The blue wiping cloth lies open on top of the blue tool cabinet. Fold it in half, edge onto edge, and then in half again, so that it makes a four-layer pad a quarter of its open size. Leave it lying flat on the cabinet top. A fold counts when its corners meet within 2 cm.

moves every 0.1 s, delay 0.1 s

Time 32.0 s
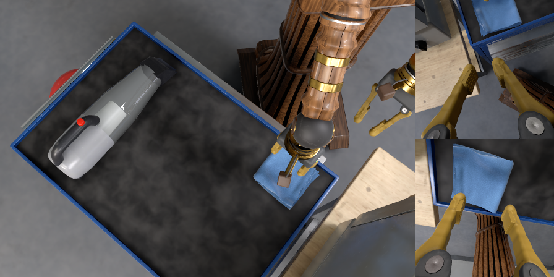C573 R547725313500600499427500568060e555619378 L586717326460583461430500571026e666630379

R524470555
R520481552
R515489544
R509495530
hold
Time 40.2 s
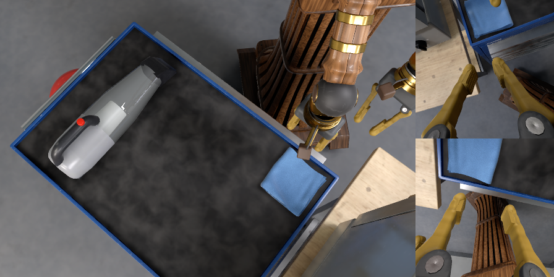C573 R554716324500600499425500567060e558611388 L586717327460583461430500571026e666630379

hold
hold
hold
hold
hold
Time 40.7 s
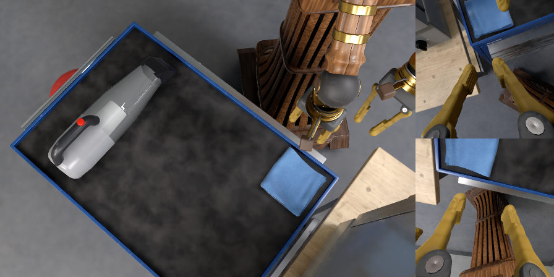C573 R554716325500600500425500567060e558610388 L586717327460583461430500571026e666630379

R502499511
R505498519
R505497519
hold
hold
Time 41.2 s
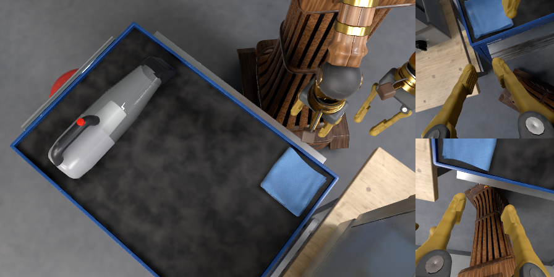C573 R556715330500600500425500567060e559608391 L586717327460583461430500571026e666630379

hold
hold
hold
hold
R500499502
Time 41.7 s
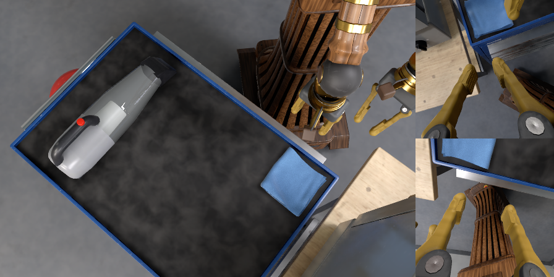C573 R556715330500600500425500567060e559608391 L586717327460583461430500571026e666630379

hold
hold
hold
hold
hold
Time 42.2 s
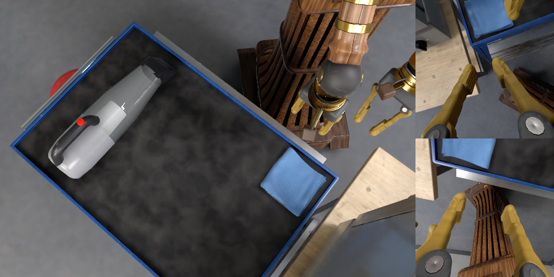C573 R556715330500600500425500567060e559608391 L586717327460583461430500571026e666630379

hold
hold
hold
hold
hold
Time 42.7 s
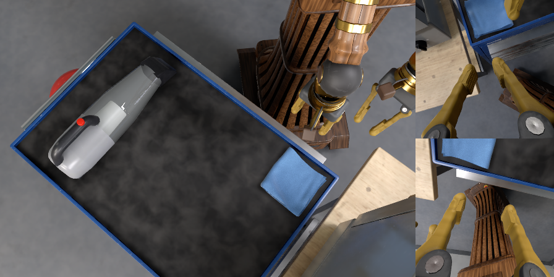C573 R556715330500600500425500567060e559608391 L586717327460583461430500571026e666630379

done
